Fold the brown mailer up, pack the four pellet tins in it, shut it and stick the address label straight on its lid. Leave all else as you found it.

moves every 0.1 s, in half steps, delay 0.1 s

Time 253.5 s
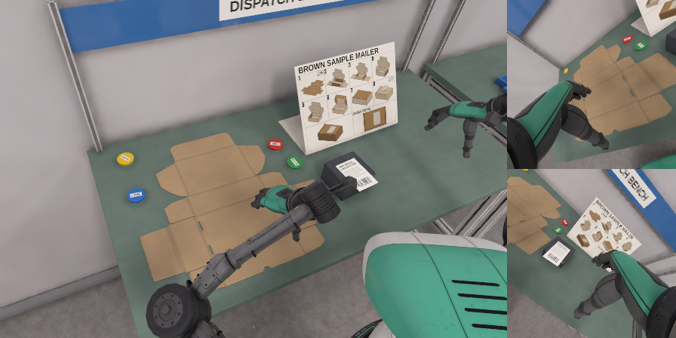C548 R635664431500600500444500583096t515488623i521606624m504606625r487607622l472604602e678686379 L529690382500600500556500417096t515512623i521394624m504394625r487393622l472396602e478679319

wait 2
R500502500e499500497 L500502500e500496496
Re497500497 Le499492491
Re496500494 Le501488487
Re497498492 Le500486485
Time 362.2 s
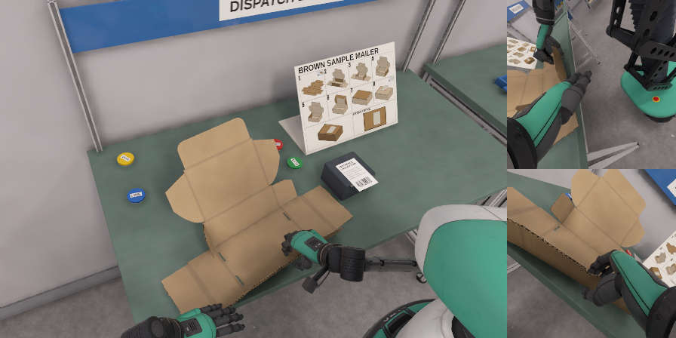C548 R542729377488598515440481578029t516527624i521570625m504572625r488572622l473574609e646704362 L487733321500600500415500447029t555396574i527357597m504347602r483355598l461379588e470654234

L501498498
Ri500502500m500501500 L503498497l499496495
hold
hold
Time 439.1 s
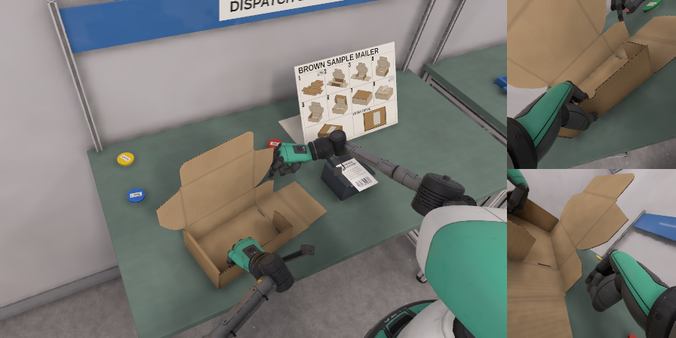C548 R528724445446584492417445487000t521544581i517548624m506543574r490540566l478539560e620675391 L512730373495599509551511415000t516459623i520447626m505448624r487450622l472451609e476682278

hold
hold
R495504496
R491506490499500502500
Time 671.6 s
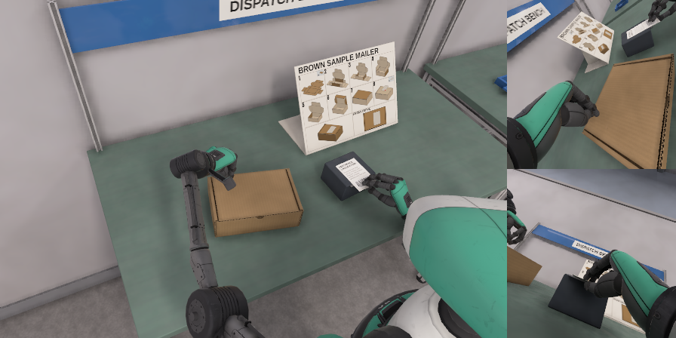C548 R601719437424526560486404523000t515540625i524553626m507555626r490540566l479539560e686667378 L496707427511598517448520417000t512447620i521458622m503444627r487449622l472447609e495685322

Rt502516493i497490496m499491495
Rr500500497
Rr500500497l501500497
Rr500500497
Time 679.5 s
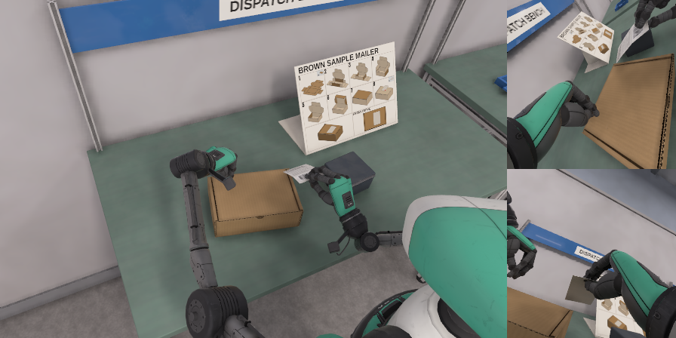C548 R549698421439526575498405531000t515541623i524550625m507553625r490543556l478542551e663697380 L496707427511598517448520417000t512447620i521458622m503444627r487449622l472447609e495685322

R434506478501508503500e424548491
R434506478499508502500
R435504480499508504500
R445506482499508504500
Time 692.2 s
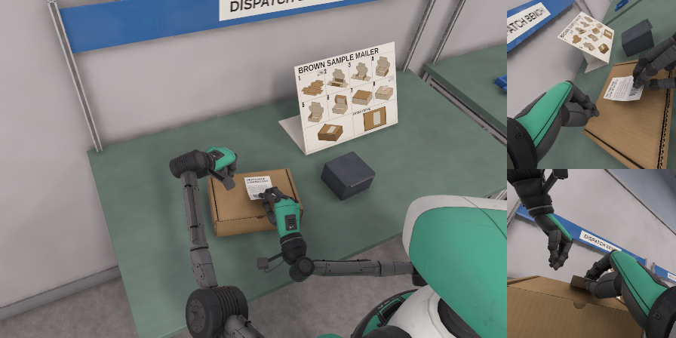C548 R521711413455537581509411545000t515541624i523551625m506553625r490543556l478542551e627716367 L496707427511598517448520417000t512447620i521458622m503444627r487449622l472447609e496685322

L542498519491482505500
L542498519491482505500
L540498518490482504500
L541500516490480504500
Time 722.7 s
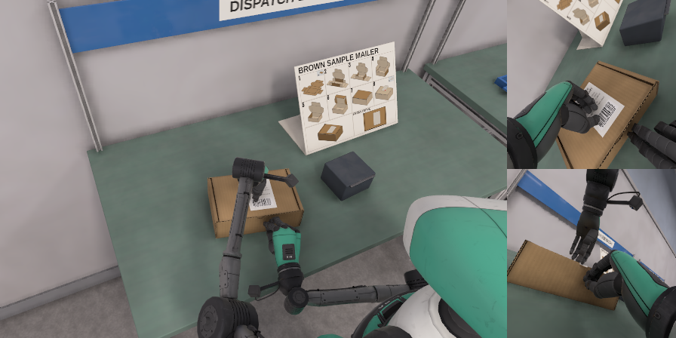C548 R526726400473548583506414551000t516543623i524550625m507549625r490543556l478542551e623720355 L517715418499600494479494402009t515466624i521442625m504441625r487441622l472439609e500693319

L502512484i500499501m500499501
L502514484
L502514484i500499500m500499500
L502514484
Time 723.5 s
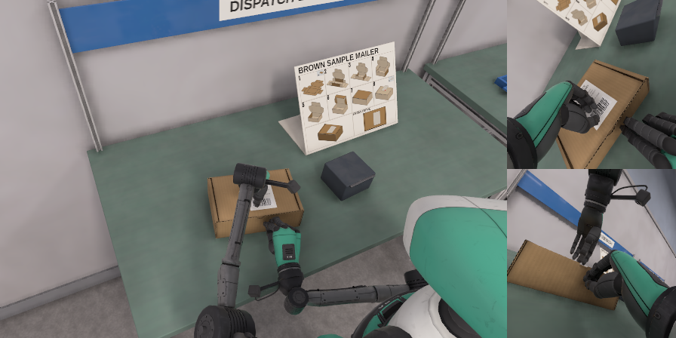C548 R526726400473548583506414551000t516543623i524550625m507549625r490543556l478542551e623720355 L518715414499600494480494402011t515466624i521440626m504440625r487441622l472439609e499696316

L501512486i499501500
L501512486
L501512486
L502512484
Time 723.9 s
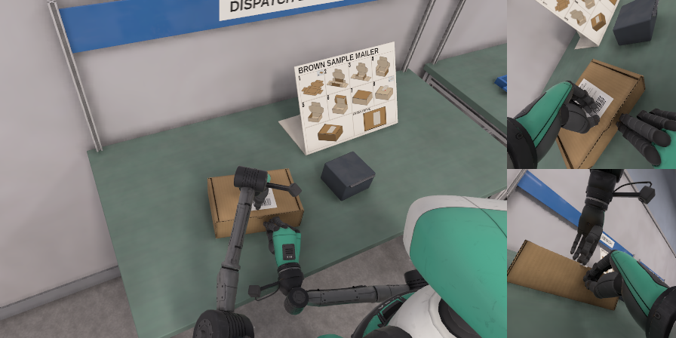C548 R526726400473548583506414551000t516543623i524550625m507549625r490543556l478542551e623720355 L518715411499600494480494402011t515466624i520440626m504441625r487441622l472439609e499697314

L502512484i501501500
L501512486
hold
hold
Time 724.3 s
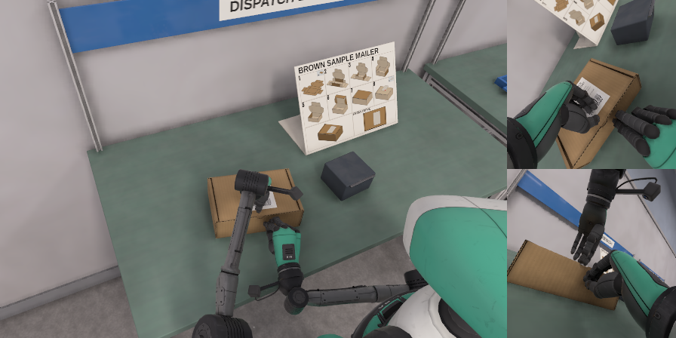C548 R526726400473548583506414551000t516543623i524550625m507549625r490543556l478542551e623720355 L519715409499600494480494402010t515466624i521440626m504441625r487441622l472439609e498697313

Li500501499
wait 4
L503510497i501500501
L507510499496500500500m500499501
L513510501
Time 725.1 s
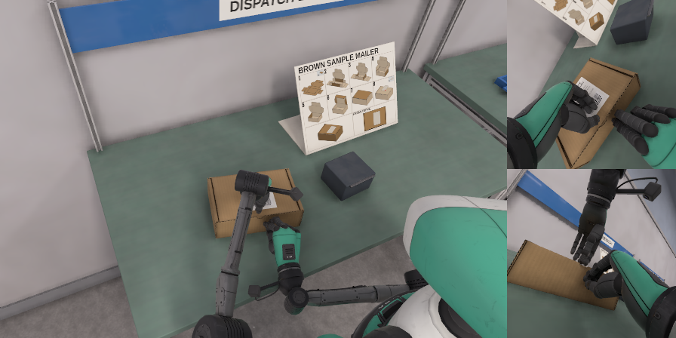C548 R526726400473548583506414551000t516543623i524550625m507549625r490543556l478542551e623720355 L519715409499600494480494402009t515466624i521442625m504442625r487441622l472439609e498697313

L514510501496500500500m500498501
L516508502496500500500i500496501m500497501
L516508504i500495502
L516510504496502500500i500494502m500496502
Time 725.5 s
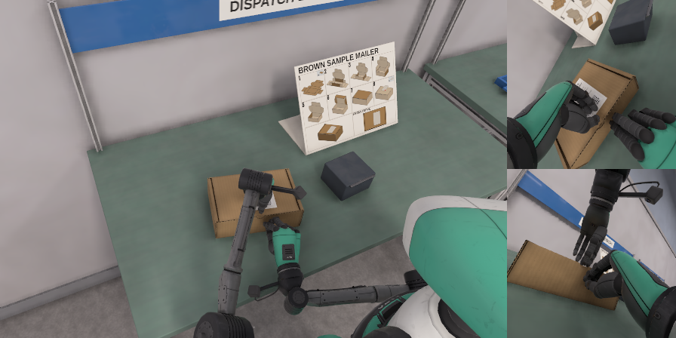C548 R526726400473548583506414551000t516543623i524550625m507549625r490543556l478542551e623720355 L521715409498600492480492402007t515466624i521445624m504443624r487441622l472439609e500697315

L514508503i500493502
L514510503496500500500i500492502m500495502
L514510503496500500500i501491502
L513510505i501491503
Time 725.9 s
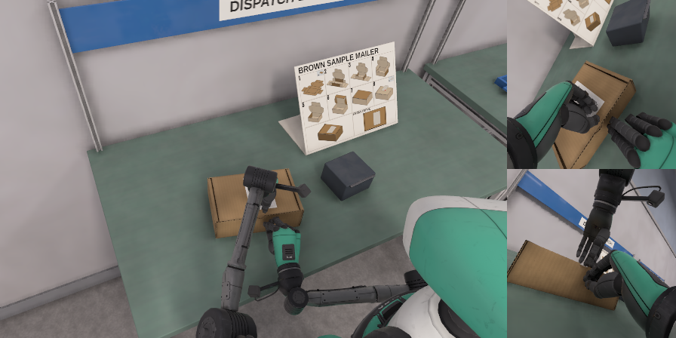C548 R526726399473548583506414551000t516543623i524550625m507549625r490543556l478542551e623720355 L523715410498599490480490403008t515466624i520445624m504442624r487441622l472439609e501696316

L512508509i501490503m500495503
L509508510
L506510511i501489503m499495503
L506510511
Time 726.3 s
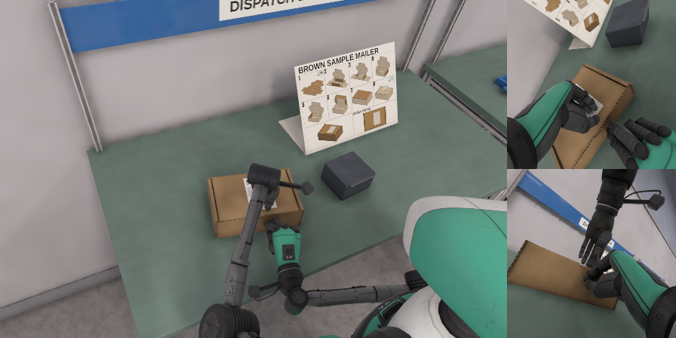C548 R526725399473548583506414551000t516543623i524550625m507549625r490543556l478542551e623720355 L525715411498599489479489403009t515466624i521443625m504442625r487441622l472439609e502696318

L506510511m499494502
L504510512i501489502
L501510513m500494502
L499510514
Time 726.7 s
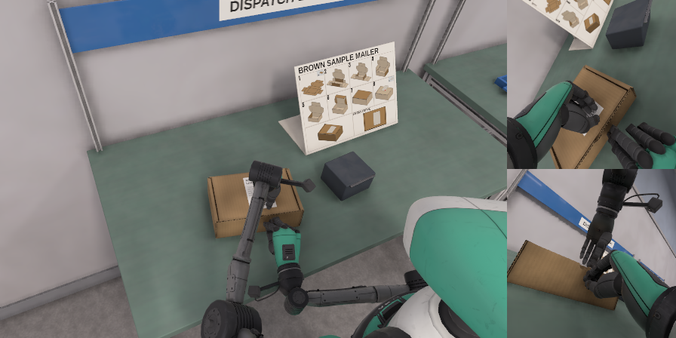C548 R526725399473548583506414551000t516543623i524550625m507549625r490543556l478542551e623720355 L526715414498599489479489403010t515466624i521441625m504440625r487441622l472439609e503695320

L499508514
L497508514
L497510514
L497510514i500492502m500496502
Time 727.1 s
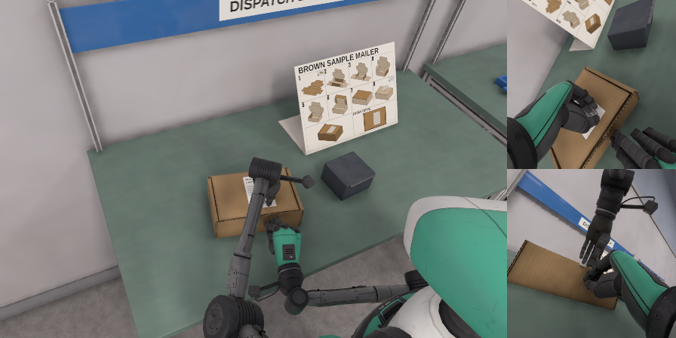C548 R526725399473548583506414551000t516543623i524550625m507549625r490543556l478542551e623720355 L526715416498599489479489403011t515466624i521440625m504440625r487441622l472439609e504693322

L496510516
L494508515
L494510515
L494510515i500493502
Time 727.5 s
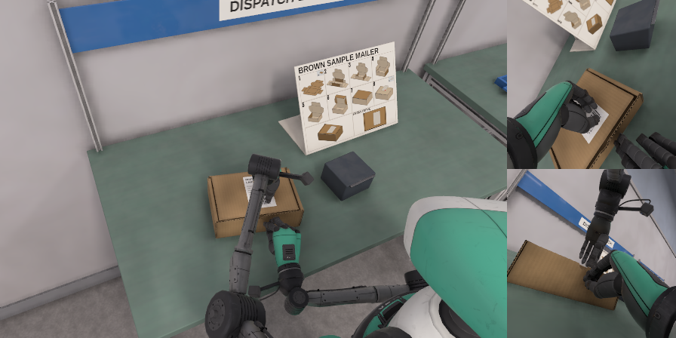C548 R526725399473548583506414551000t516543623i524550625m507549625r490543556l478542551e623720355 L525715419498599489479489403012t515466624i521439626m504440626r487441622l472439609e504692323

L494510515i500494502m500497501
L494510515
L494510515
L494508515i500493502m500498501
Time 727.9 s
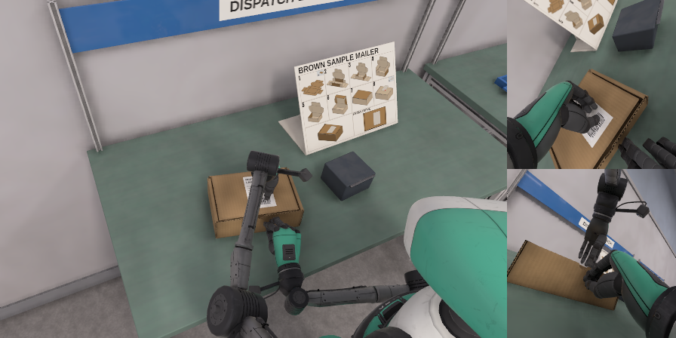C548 R526725399473548583506414551000t516543623i524550625m507549625r490543556l478542551e623720355 L525715421498599489479489403011t515466624i521441626m504440626r487441622l472439609e505690325

L495510513
L495510513
L494510515
L494508515m499498501
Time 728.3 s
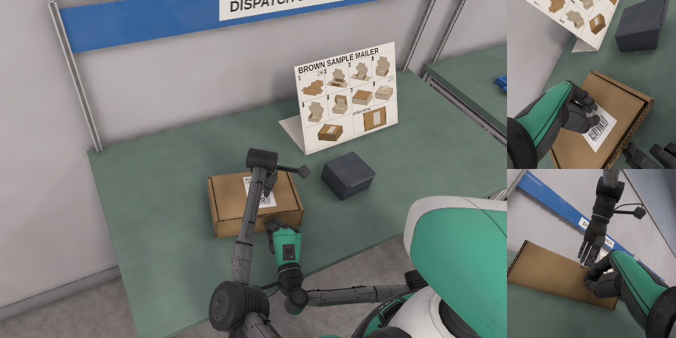C548 R526725399473548583506414551000t516543623i524550625m507549625r490543556l478542551e623720355 L524715424498599489479489403010t515466624i521442626m504440625r487441622l472439609e506688327

L494508515
L494510515i500491502
L494510515
L495510513
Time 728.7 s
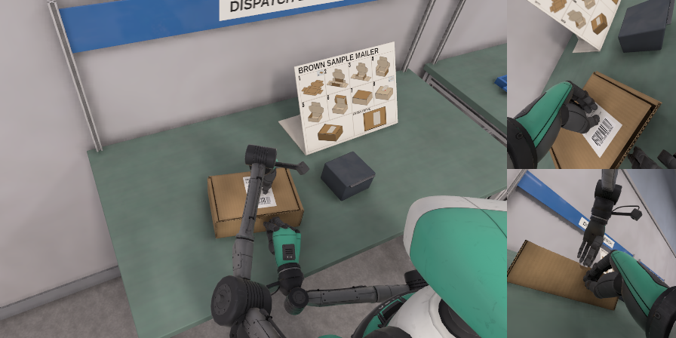C548 R526725399473548583506414551000t516543623i524550625m507549625r490543556l478542551e623720355 L523715426498599489479489403010t515466624i521442626m504440625r487441622l472439609e507686329

L497510514m500498501
L496510516
L494510515i501490502
L494510515
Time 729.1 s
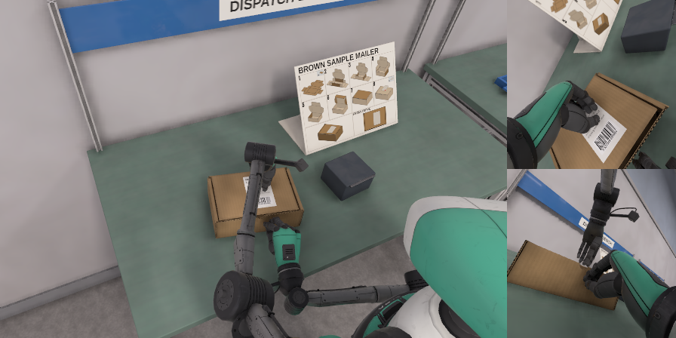C548 R526725399473548583506414551000t516543623i524550625m507549625r490543556l478542551e623720355 L523715429498599489479489403010t515466624i521442625m504441625r487441622l472439609e508684331

L494508515
L494510515i501490502m500497501
L494510515i500490502
L494510515
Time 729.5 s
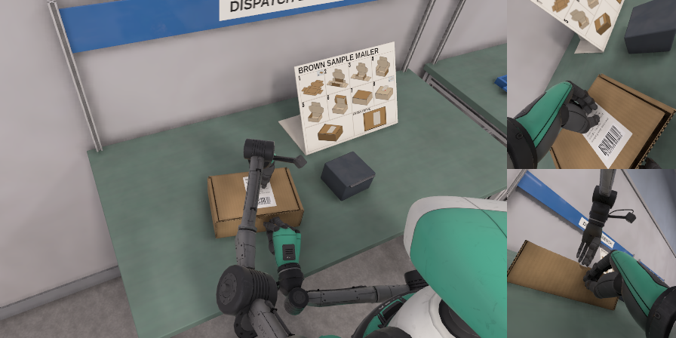C548 R526725399473548583506414551000t516543623i524550625m507549625r490543556l478542551e623720355 L522715431498599489479489403010t515466624i521441625m504441625r487441622l472439609e509682333

L495508513i500490502
L496510509
hold
Lm501498501
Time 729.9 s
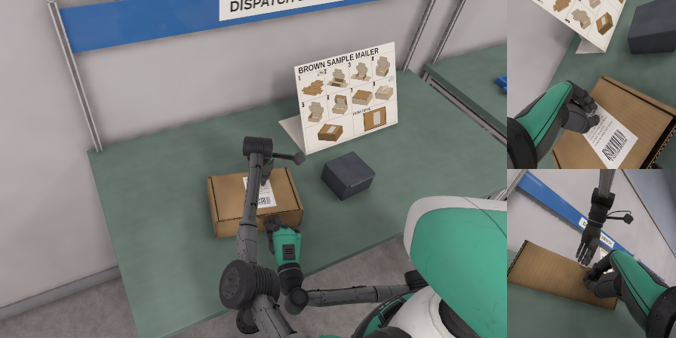C548 R526725399473548583506414551000t516543623i524550625m507549625r490543556l478542551e623720355 L522715433498599489479489403010t515466624i521441625m504440625r487441622l472439609e510681334

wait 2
L498510499
L497512497
L497512492m499498501
L496514490m499499501
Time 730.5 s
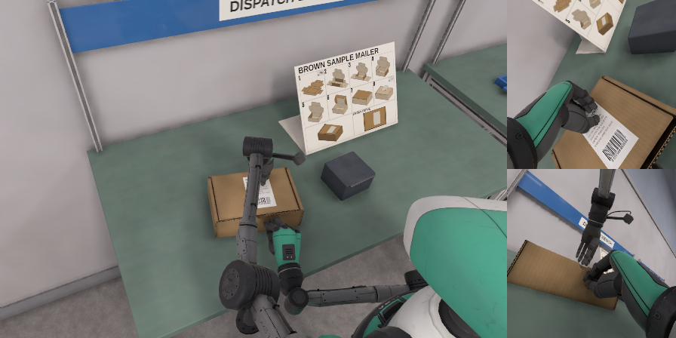C548 R526725400473548583506414551000t516543623i524550625m507549625r490543556l478542551e623720355 L522714433498599490479490403012t515466624i521439625m505439625r487441622l472439609e510681333

L494514487i501493502
L494516487
L494516487i501497501m500501499
L495518485i500500501m500502499
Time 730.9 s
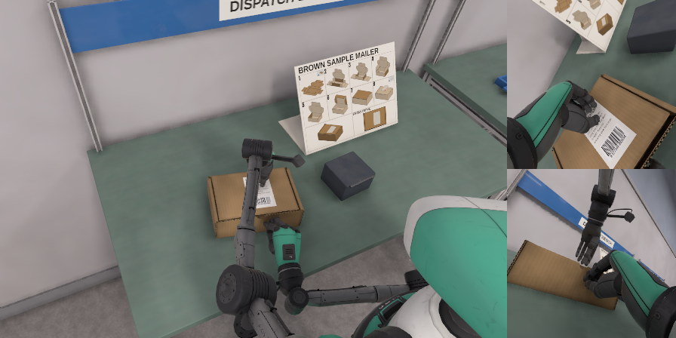C548 R526725400473548583506414551000t516543623i524550625m507549625r490543556l478542551e623720355 L521714431498600491479491403015t515466624i521433627m504439626r487441622l472439609e508683332

L495518485i500503500
L496518483i500506500
L495518485i500508499
L493518484i499510498
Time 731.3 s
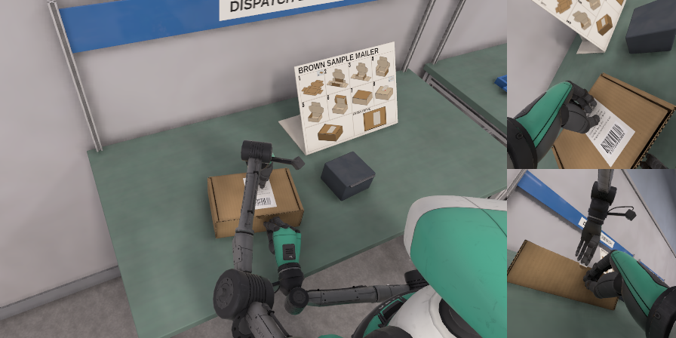C548 R526726400473548583506414551000t516543623i524550625m507549625r490543556l478542551e623720355 L521714429499600491479491403015t515466624i522432628m504440625r487441622l472439609e507685330

L491518484i499511497
L493516484i499510497
L496512488
hold
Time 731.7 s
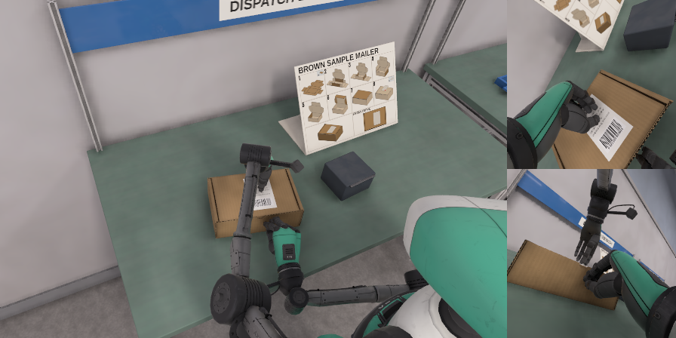C548 R526726400473548583506414551000t516543623i524550625m507549625r490543556l478542551e623720355 L520715427498599490479490403009t515466624i521444625m504441625r487441622l472439609e506687328

hold
R504496495 L497498497i500499500r500499500l500499500
R507492488 L497488497i500498500m500498501
R511490483 L498480499i500497500m500498501
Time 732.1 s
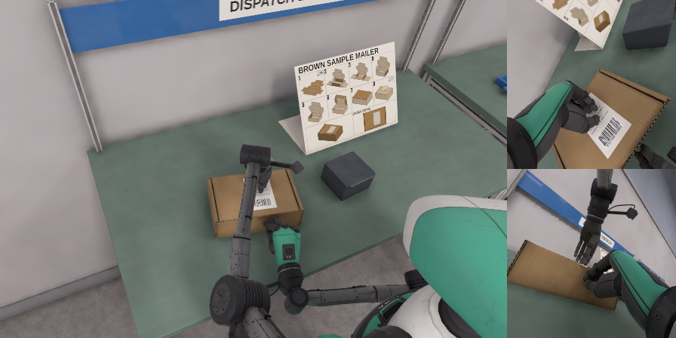C548 R526725399473548583506414551000t516543623i524550625m507549625r490543556l478542551e623720355 L520715426498599489479489403009t515466624i521444625m504441625r487440622l472438609e506686328

R511490483e508500501 L500474500t500501500i500496501r500499500l500499500
R511490483 L502474501
R513490488 L499474497t500503500i500496501m500498500r500497500l500497500
R529486499500494500500t501509497i499496498m499498498r500499502l501499501 L486472488503502499500t500505500i500495500m500495500r500495500l500495500
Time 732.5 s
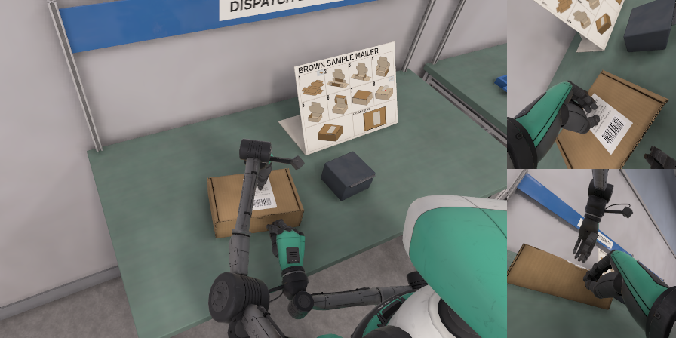C548 R528723395473548583506414551000t516543623i524550625m507549625r490543556l478542551e625720355 L520710426498599489479489403012t515467624i521440625m504439626r487439622l472437609e505684329

R548484510500486500500t500502499i500501499m500502499r500498507l501498505 L468470477507502499500t500502500i500498500m500498500r500498500l500498500
R558482517500482500500t499491501i501510501m500510501r500498506 L460468471509502499500t500506500i500494500m500494500r500494500l500494500e459506468
R562480518500482500500t499495501i500504500m500505501 L461468469509504499500t500502500i500498500m500498500r500498500l500498500e450496465
R560480518500482500500t499491501i501508500m500509501r500500502 L461468469510504497500t500507500i500493500m500493500r500493500l500493500e448492462
